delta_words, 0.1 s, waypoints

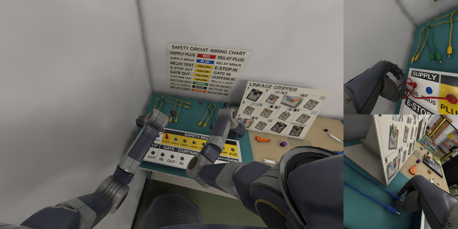R 390 692 402, 1 100 9, 99 0 -11, 4, tips 15 32 125, 16 59 126, 6 44 74, -10 40 66, -22 39 60. L -135 594 372, -14 99 -7, 55 2 -83, 33, tips 15 -23 125, 24 -71 126, 6 -71 126, -10 -40 66, -21 -39 60. Base. Head -11 52. Camera 707, 0 78 62, 100 0 0

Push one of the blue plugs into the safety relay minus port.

R right 1 down 3 near 1 tipaway 0 close 4t500507499i500496500m500500499r500500500l500500500 L right 1 up 29 away 1 tipaway 0 open 11t500506500i500495500m500495500r500501499l500500500 B500500500 E500500
